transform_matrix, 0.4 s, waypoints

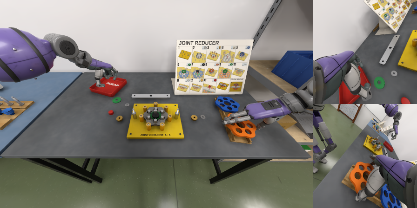R 421 -367 48, 6 0 -100, 14 99 1, 96, tips 14 -3 124, 27 143 98, 4 126 121, -10 35 63. L 632 237 117, 0 0 -100, -86 51 0, 35, tips 15 -12 111, 15 -82 112, 6 -43 74, -10 -41 66. Base. Head 0 45. Camera 182 0 418, 71 0 -71, 0 -100 0
right matrix: -0.988 0.142 0.062 0.421 0.143 0.990 0.003 -0.367 -0.061 0.011 -0.998 0.048; gripper: 0.096; thumb: 0.014 -0.003 0.124; index: 0.027 0.143 0.098; middle: 0.004 0.126 0.121; ring: -0.010 0.035 0.063
left matrix: -0.508 -0.861 -0.003 0.632 -0.861 0.508 -0.001 0.237 0.002 0.003 -1.000 0.117; gripper: 0.035; thumb: 0.015 -0.012 0.111; index: 0.015 -0.082 0.112; middle: 0.006 -0.043 0.074; ring: -0.010 -0.041 0.066
base: 0.000 0.000 0.000
head: -0.001 0.785

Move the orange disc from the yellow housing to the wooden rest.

right matrix: -0.990 0.142 0.010 0.424 0.142 0.990 -0.015 -0.367 -0.012 -0.014 -1.000 0.044; thumb: 0.014 0.006 0.125; index: 0.027 0.144 0.096; middle: 0.005 0.118 0.123; ring: -0.010 0.035 0.064
left matrix: -0.509 -0.861 -0.003 0.632 -0.861 0.509 -0.001 0.237 0.002 0.002 -1.000 0.117; thumb: 0.015 -0.011 0.111; ring: -0.010 -0.041 0.065
head: 0.001 0.784
